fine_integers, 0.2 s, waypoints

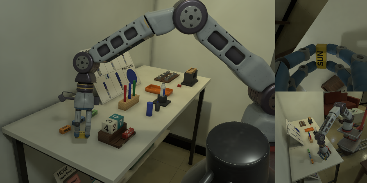R 987 92 69, 2 28 -96, 23 -94 -27, 15, tips 18 -15 146, 18 16 146, -18 16 146, -18 -15 145. Base. Camera 780 825 536, 2 -93 -37, -100 -4 5
98732,9170,6946,-28416,-3232,-812,1528,1844,-1506,14595,1842,1622,14591,-1842,1595,14593,-1842,-1549,14541,0,0,0

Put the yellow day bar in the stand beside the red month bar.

97968,8935,8599,-27386,-1572,-1605,32,1844,-695,14279,1842,314,14085,-1842,380,14154,-1842,-441,14123,9,4,0
